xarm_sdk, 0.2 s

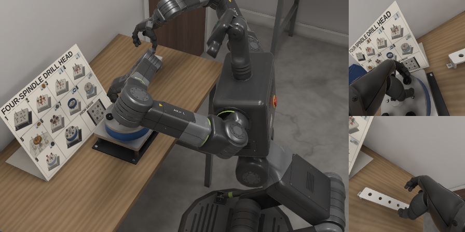R 461 -267 178, 0 2 -100, 94 -34 -1, 60, tips 14 9 124, 24 84 126, 6 84 125, -10 40 66, -22 40 59. L 467 11 127, 0 0 -100, -100 -4 0, 37, tips 14 -21 124, 23 -73 125, 7 -73 125, -10 -40 66, -22 -39 60. Camera -45 1357 1391, 17 -71 -68, -97 -23 0
right.set_servo_cartesian([461.2, -267.1, 178.1, -179.3, -1.2, 69.9])
right.set_gripper_position(531)
right.move_thumb(14.5, 9.1, 124.3)
right.move_index(23.9, 84.4, 125.5)
right.move_middle(6.2, 83.9, 125.2)
right.move_ring(-9.7, 39.8, 66.1)
right.move_little(-21.5, 39.5, 59.2)
left.set_servo_cartesian([466.8, 11.0, 126.6, 179.8, 0.1, -87.8])
left.set_gripper_position(326)
left.move_thumb(14.4, -21.1, 124.3)
left.move_index(23.4, -72.9, 125.5)
left.move_middle(6.7, -73.1, 124.9)
left.move_ring(-10.1, -40.1, 66.2)
left.move_little(-21.5, -39.2, 59.9)

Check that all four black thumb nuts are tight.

right.set_gripper_position(534)
right.move_thumb(14.6, 9.4, 124.3)
right.move_index(23.2, 84.6, 125.5)
right.move_middle(6.1, 83.8, 125.3)
right.move_ring(-9.7, 39.9, 66.0)
right.move_little(-21.2, 39.5, 59.2)
left.set_servo_cartesian([471.6, 12.9, 127.0, 179.8, 0.1, -87.7])
left.set_gripper_position(323)
left.move_thumb(14.6, -21.1, 124.3)
left.move_middle(6.7, -72.4, 124.8)
left.move_ring(-9.9, -39.8, 65.3)
left.move_little(-21.0, -39.1, 59.4)
